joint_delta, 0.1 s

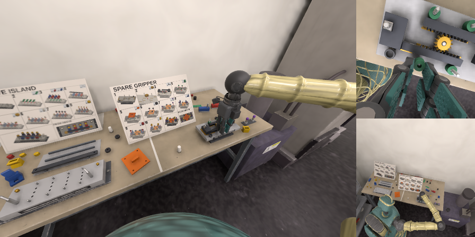R joints 120 57 74 127 -72 -88 -138, 564 -213 99, 1 0 -100, 42 -91 0, 16. Torso joints 502. Base. Camera 136 0 502, 78 1 -63, 1 -100 0

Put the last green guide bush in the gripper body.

R488502493506484511503484 B500500500
